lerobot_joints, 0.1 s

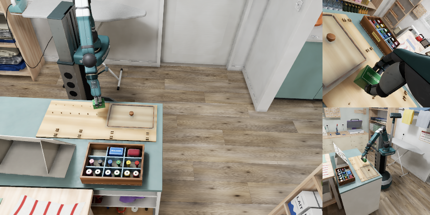R joints 70 18 112 14 0, 261 -505 110, -1 3 -100, 35 -94 -3, 37, tips 15 20 124, 21 72 125, 4 72 125. Torso joints 588. Base. Camera 675 -1442 1133, -4 68 -73, 99 12 6
{"j1.pos": 69.9, "j2.pos": 18.1, "j3.pos": 112.2, "j4.pos": 14.3, "j5.pos": -0.2, "grip.pos": 39, "thumb_x.pos": 15.2, "thumb_y.pos": 19.6, "thumb_z.pos": 124.3, "index_x.pos": 21.4, "index_y.pos": 71.5, "index_z.pos": 125.1, "middle_x.pos": 3.9, "middle_y.pos": 72.5, "middle_z.pos": 125.0, "t1.pos": 587.6, "forward.pos": 0.0, "left.pos": 0.0, "turn_left.pos": 0.0}

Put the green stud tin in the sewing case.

{"j1.pos": 69.4, "j2.pos": 19.4, "j3.pos": 107.6, "j4.pos": 18.7, "j5.pos": -0.3, "grip.pos": 24, "thumb_x.pos": 16.1, "thumb_y.pos": 31.8, "thumb_z.pos": 121.9, "index_x.pos": 21.0, "index_y.pos": 63.7, "index_z.pos": 123.6, "middle_x.pos": 4.0, "middle_y.pos": 68.2, "middle_z.pos": 123.6, "t1.pos": 587.6, "forward.pos": 0.0, "left.pos": 0.0, "turn_left.pos": 0.0}
